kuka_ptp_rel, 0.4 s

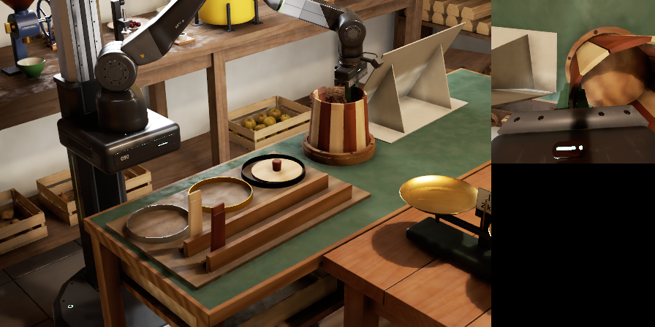R joints -54 58 54 4 66 39, 492 510 123, -2 8 -100, 24 -97 -8, 9. Torso joints 496. Base. Camera 1838 -976 936, -70 56 -45, 64 77 -4

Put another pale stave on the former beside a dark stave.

PTP_REL {A1 0.03, A2 0.12, A3 -0.19, A4 0.00, A5 0.07, A6 -0.03}
GRIP(27.1)
